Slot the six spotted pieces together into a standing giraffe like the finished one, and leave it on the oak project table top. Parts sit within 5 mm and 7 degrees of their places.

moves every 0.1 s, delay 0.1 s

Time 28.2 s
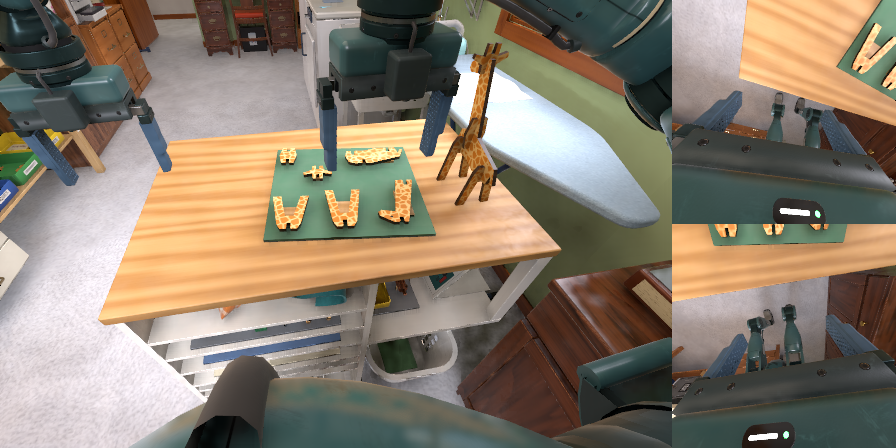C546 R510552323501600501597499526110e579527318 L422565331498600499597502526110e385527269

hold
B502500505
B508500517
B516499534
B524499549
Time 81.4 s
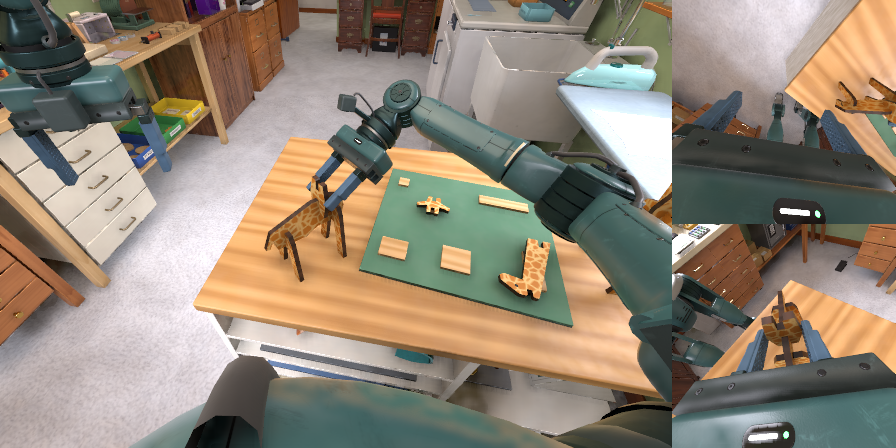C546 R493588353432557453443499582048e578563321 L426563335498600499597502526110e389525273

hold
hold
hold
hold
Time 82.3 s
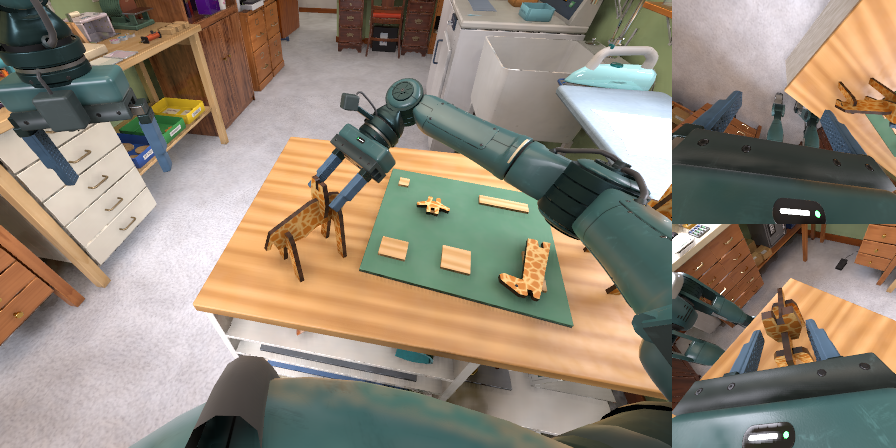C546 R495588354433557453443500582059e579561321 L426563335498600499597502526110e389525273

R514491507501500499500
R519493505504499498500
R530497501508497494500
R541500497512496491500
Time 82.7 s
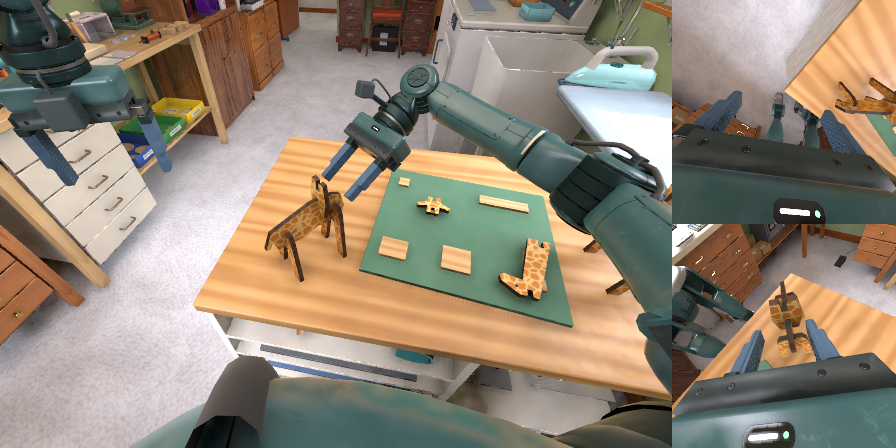C546 R502584356434561455442498582059e582559321 L426563335498600499597502526110e389525273

R550502494514496490500
R555503493514495490500e539486481
R557506491512495490500e538486478
R556507489511495490500
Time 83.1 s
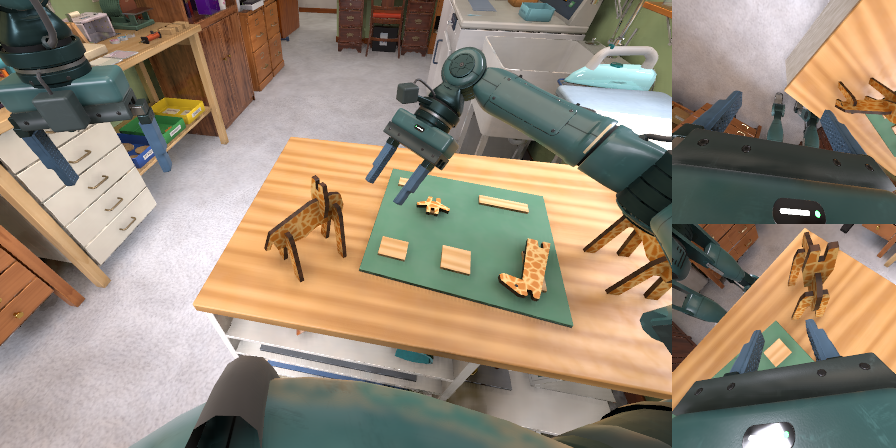C546 R524585354447578466436490576059e596554315 L426563335498600499597502526110e389525273

R556508487510495490500
R556508487509495491500
R556509488509496491500
R556511489509496491500
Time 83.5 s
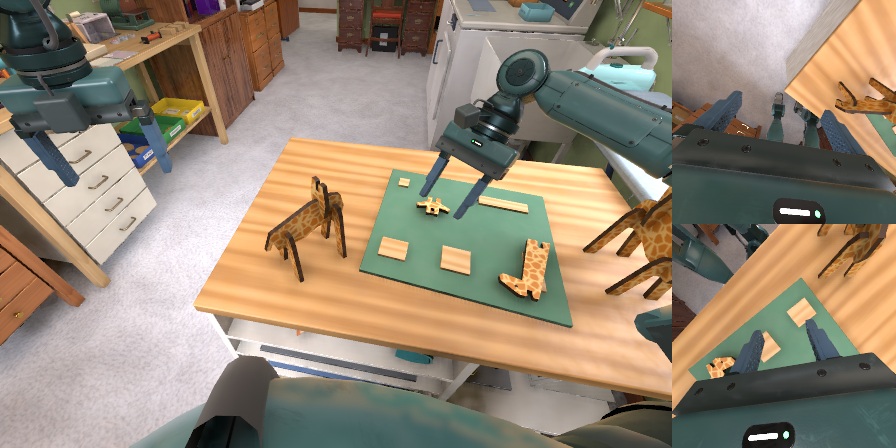C545 R546588347461589476430488570059e609549302 L424562335498600499597502525110e386524272

R555513489509495490500
R554515490509494490500
R553518490510494489500
R551521490510494488500
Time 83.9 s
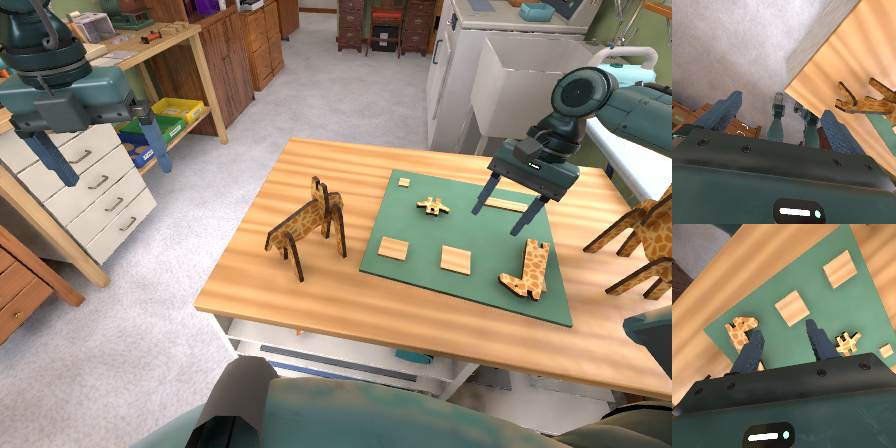C545 R570594343476596487423489563059e621544287 L424562335498600499597502525110e386524272

R548523490510494487500
R544525490510493487500
R534527492509494488500
R522526495507496491500
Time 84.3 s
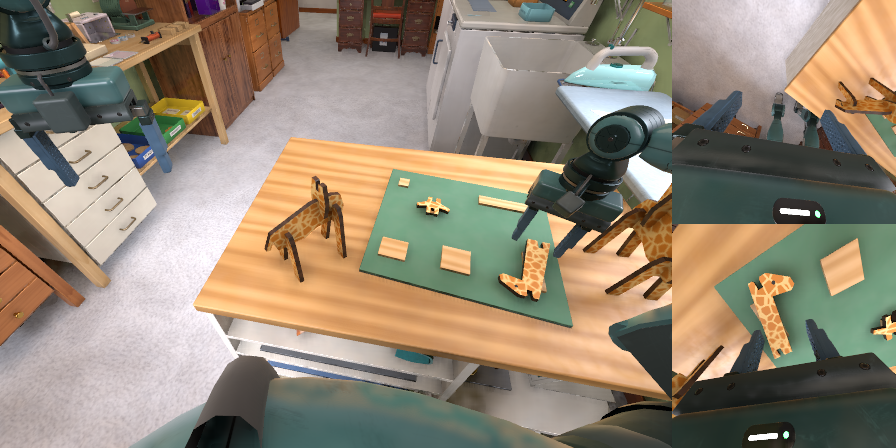C545 R590604338495600500416496554059e627538274 L424562335498600499597502525110e386524272

R511519498504498495500
R505511499
hold
hold
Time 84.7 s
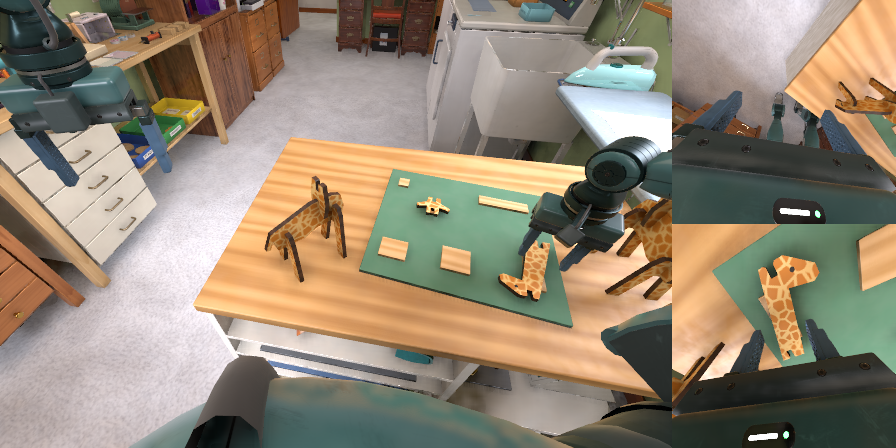C545 R595611337501600505414499551059e628536271 L424562335498600499597502525110e386524272

hold
R499502501
R499506501
R499510501499499500500
R500512501
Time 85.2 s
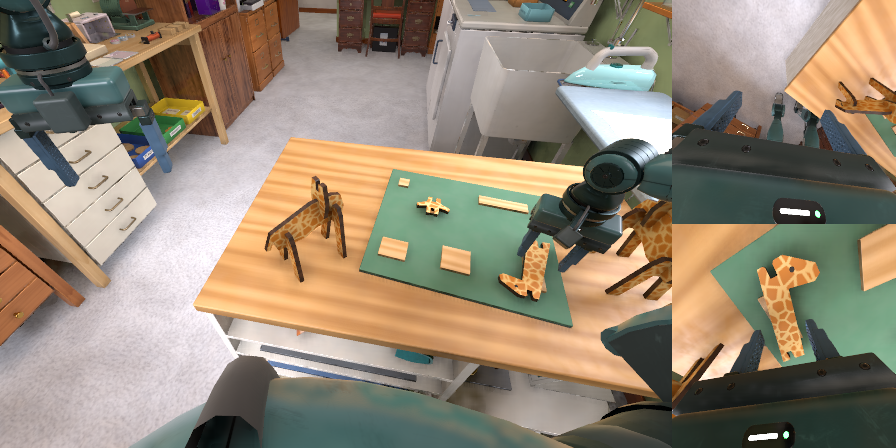C545 R595612338501600505414499551059e628536271 L424562335498600499597502525110e386524272

R501512500500500500500
R501510500
R500506501
R500504501
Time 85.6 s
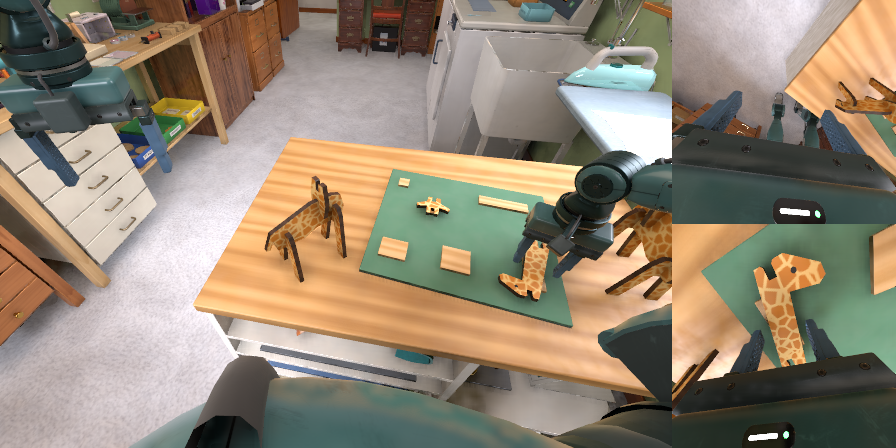C545 R595617338501600505414499551059e627538273 L424562335498600499597502525110e386524272

hold
hold
hold
R500500500500500500460
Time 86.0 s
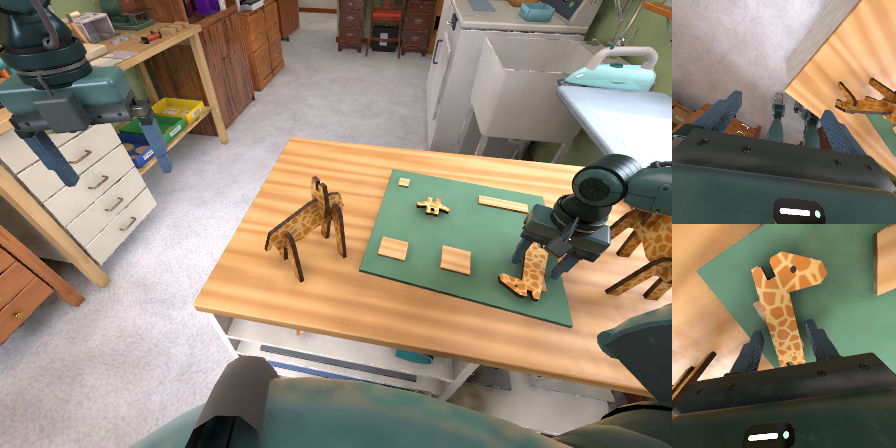C545 R595618338501600505414499551059e627538273 L424562335498600499597502525110e386524272

R500500500500500500460
R500500500500500500460
R500500500500500500460
R500500500500500500463
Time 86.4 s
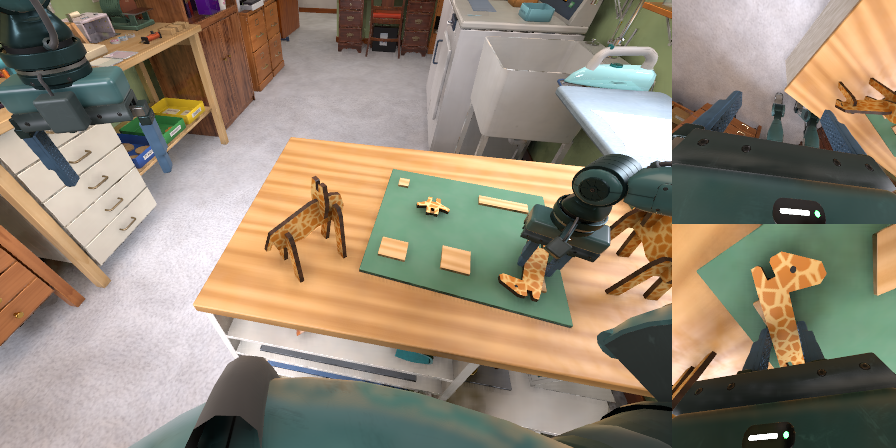C545 R595618338501600505414499551036e627538273 L424562335498600499597502525110e386524272

hold
R500498500
R500496500
R500493500
R500490499
